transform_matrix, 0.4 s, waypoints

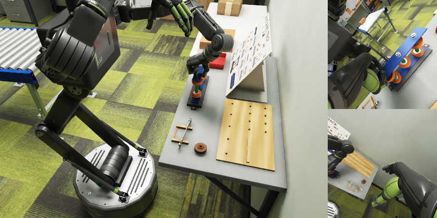R 405 -135 1281, 0 0 -100, 100 0 0, 96, tips 15 -12 123, 21 106 124, 4 106 125, -13 107 122, -28 104 102. L 457 129 942, 1 -1 -100, 95 -32 1, 2, tips 18 -34 106, 19 -57 107, 7 -45 63, -10 -43 56, -22 -42 51. Base. Camera 594 -817 1599, -22 71 -67, 96 27 -3
right matrix: 0.001 1.000 -0.002 0.405 1.000 -0.001 0.001 -0.135 0.001 -0.002 -1.000 1.281; gripper: 0.096; thumb: 0.015 -0.012 0.123; index: 0.021 0.106 0.124; middle: 0.004 0.106 0.125; ring: -0.013 0.107 0.122; little: -0.028 0.104 0.102
left matrix: 0.317 0.948 0.006 0.457 0.948 -0.317 -0.007 0.129 -0.005 0.008 -1.000 0.942; gripper: 0.002; thumb: 0.018 -0.034 0.106; index: 0.019 -0.057 0.107; middle: 0.007 -0.045 0.063; ring: -0.010 -0.043 0.056; little: -0.022 -0.042 0.051
base: 0.000 0.000 0.000

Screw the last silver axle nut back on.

right matrix: 0.001 1.000 -0.002 0.405 1.000 -0.001 0.000 -0.135 0.000 -0.002 -1.000 1.281
left matrix: 0.386 0.923 -0.001 0.456 0.923 -0.386 0.006 0.128 0.005 -0.003 -1.000 0.942; gripper: 0.010; thumb: 0.018 -0.028 0.107; index: 0.017 -0.064 0.107; middle: 0.007 -0.044 0.065; ring: -0.010 -0.042 0.057; little: -0.021 -0.041 0.051
